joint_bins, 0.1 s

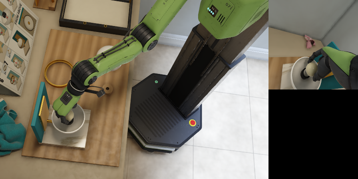R joints 33 -4 71 -67 -5, 664 -111 181, 0 0 -100, 99 11 0, 15, tips -5 25 125, 35 65 126, 7 45 69, -10 42 62. Torso joints 883. Base. Camera 864 253 1357, -37 -23 -90, -76 63 15

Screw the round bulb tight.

128 128 128 128 128 0 130 127 128 128 128 128 128 128 128 128 128 128 128 128 128 128
